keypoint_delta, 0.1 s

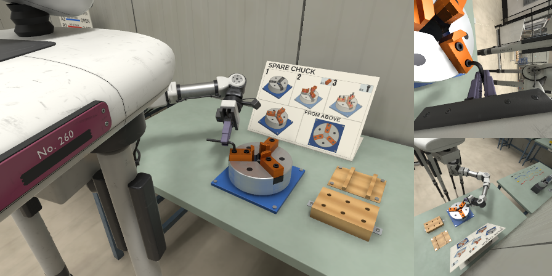R 36 473 756, -23 50 -83, -18 -86 -47, 7. Base. Camera 1463, -2 52 85, 100 4 0

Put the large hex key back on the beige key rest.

R501492500498495497501506503 B500500500
